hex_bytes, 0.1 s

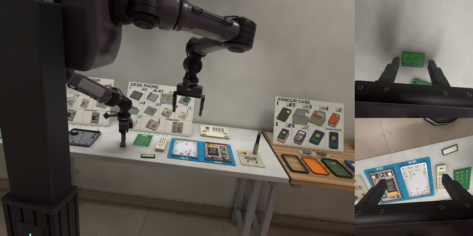R 79 358 1076, 0 100 0, -98 0 19, 110. L -230 593 1193, 0 100 0, -20 -1 98, 57. Base. Camera 1400, 3 34 94, 100 -9 0

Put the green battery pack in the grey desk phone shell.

8008057FE8008008000007F97FE82D805807806836800800800
